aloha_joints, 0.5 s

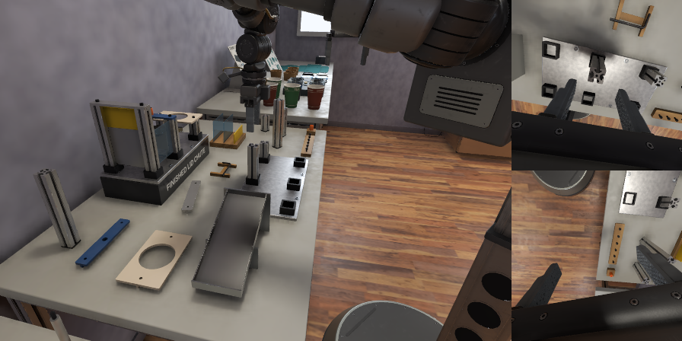R joints 136 6 -129 107 -46 35 -139, 485 -90 1157, 0 0 -100, 54 84 0, 110. L joints 107 34 -117 105 -70 9 18, 519 265 1008, 0 1 -100, 62 -78 -1, 58. Torso joints 801. Base. Camera -146 775 1301, 69 -54 -47, -61 -79 1
[1.863, 0.588, -2.039, 1.831, -1.225, 0.154, 0.310, 0.53, 2.369, 0.112, -2.250, 1.866, -0.811, 0.607, -2.430, 1.00, 0.801, 0.000, 0.000, 0.000]

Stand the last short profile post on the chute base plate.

[1.861, 0.591, -2.040, 1.828, -1.224, 0.154, 0.304, 0.53, 2.367, 0.107, -2.249, 1.859, -0.812, 0.610, -2.430, 1.00, 0.800, 0.046, 0.003, 0.131]
